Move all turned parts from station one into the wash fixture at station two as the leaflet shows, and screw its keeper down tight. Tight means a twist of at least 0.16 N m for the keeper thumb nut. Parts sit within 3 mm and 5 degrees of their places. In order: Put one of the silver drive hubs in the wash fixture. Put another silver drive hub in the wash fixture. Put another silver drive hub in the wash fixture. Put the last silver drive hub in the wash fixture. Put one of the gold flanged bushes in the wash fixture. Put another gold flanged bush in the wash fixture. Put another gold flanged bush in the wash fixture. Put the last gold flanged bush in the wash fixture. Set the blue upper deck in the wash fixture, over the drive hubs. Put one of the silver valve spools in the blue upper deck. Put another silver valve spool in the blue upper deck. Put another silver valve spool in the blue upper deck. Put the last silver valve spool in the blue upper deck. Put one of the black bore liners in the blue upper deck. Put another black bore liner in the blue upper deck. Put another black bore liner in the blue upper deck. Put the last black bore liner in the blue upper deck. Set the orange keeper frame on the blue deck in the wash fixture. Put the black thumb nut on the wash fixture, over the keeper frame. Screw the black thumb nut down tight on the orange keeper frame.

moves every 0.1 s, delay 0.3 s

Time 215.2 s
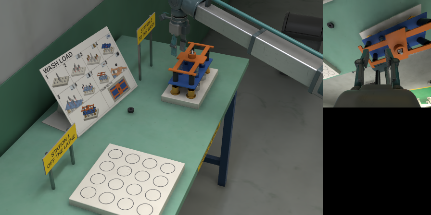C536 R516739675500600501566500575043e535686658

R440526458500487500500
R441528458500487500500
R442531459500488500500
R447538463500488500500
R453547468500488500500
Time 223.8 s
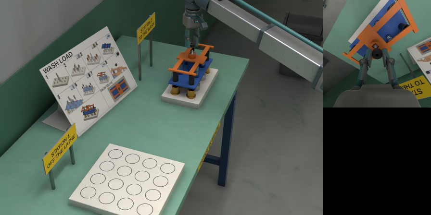C536 R533736686500600500411500454026e550683669

hold
hold
R499502501
R499504501
R499506501
R500507501
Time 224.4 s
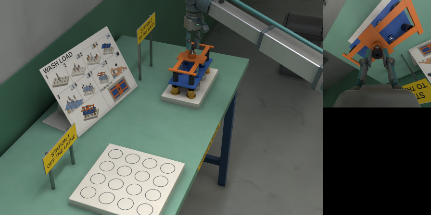C536 R534739687500600501412500452026e552686669

R500507500
R500507500
R500507500
R500508500
hold
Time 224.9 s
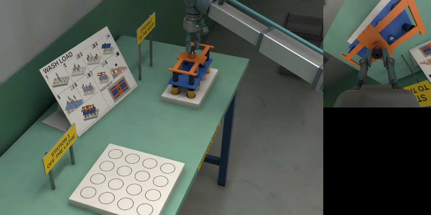C536 R534741687500600501412500452026e551688669

hold
hold
R499501501500522500500
R499501501500545500500
R500502501500564501500
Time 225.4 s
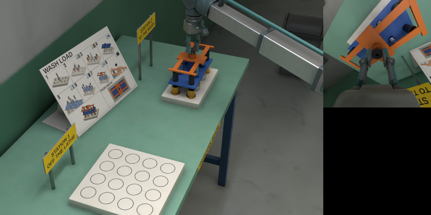C536 R534743687500600501412500452026e551690669

R500502501500572501500
R500502501500575501500
R500502501500576501500
R499502501500577501500
R500501501500577501500
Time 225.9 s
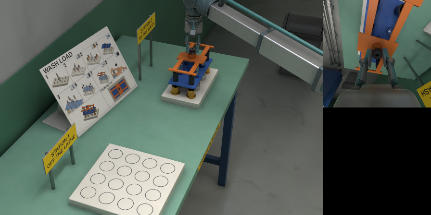C536 R534743687500600501401500516026e551690669

R500501501500576501500
R500501501500576501500
R500501501500576501500
R500501501500576501500
R500501501500576500500
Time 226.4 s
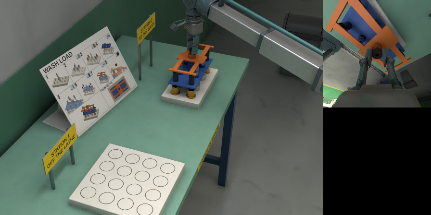C536 R534743687500600501462499593026e551690669

R500501501500576500500
R500501501500576501500
R500501501500576501500
R500501501500576501500
R500501501500576501500
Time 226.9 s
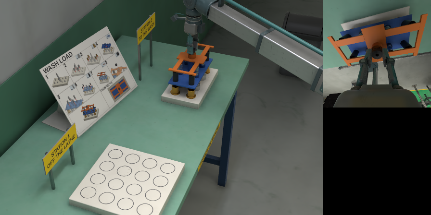C536 R534743687500600501560499580026e551690669

R500501501500576501500
R500501501500576501500
R500501501500576501500
R500501501500576501500
R500501501500576501500
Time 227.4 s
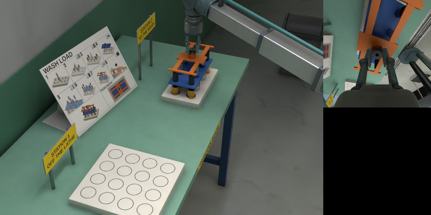C536 R534743687500600501599500489026e551690669

R500501501500576501500
R500501501500576501500
R500501501500576501500
R500501501500576501500
R500501501501572501500
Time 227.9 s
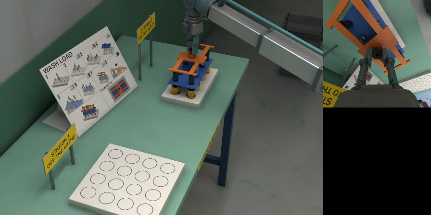C536 R534743687500600501542500409026e551690669

R499501501501553500500
R499501501500531500500
hold
hold
hold
